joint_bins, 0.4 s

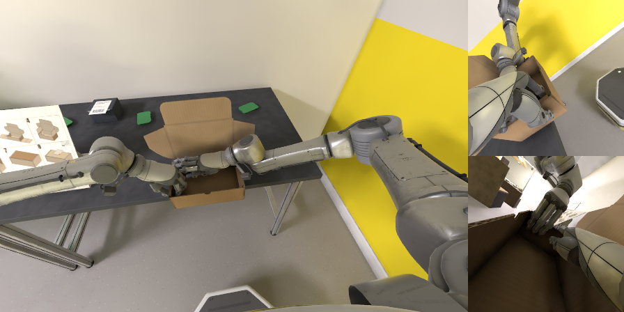R joints 63 43 -95 94 -14 12 76, 546 51 871, 4 41 -91, 7 91 41, 44, tips 30 105 101, 29 160 99, 5 170 105, -19 160 100. L joints 52 66 -67 128 88 -45 -27, 479 140 903, 0 -6 -100, 3 100 -6, 5, tips 17 -38 134, 25 -60 135, 6 -60 135, -11 -61 130. Torso joints 755. Base. Camera 132 -12 1452, 66 -10 -75, -15 -99 0

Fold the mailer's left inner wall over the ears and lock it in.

118 122 131 117 128 132 120 82 128 128 128 128 126 130 128 126 130 127 128 129 128 128 128 127 130 128 127 0 129 128 128 128 127 129 128 128 128 128 127 129 128 128 128 128
